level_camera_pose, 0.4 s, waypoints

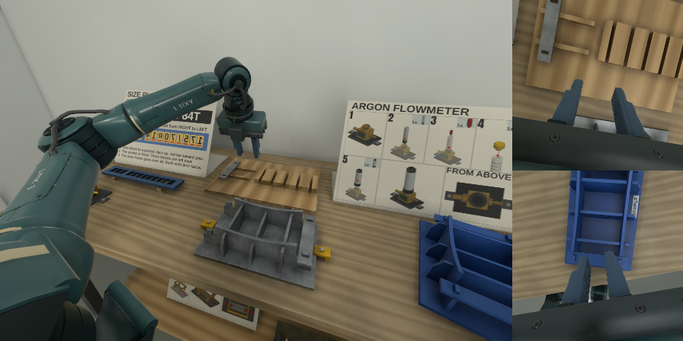R 378 191 166, 11 93 35, 95 1 -31, 20. L -22 221 516, 12 93 35, 95 -1 -31, 38. Base. Head 34 28. Camera 367, 0 48 88, 100 0 0
R595548291511593535595501469020 L495555379512593535595499469038 B500500500 E500500

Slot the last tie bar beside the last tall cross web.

L480561404512593536595500469038
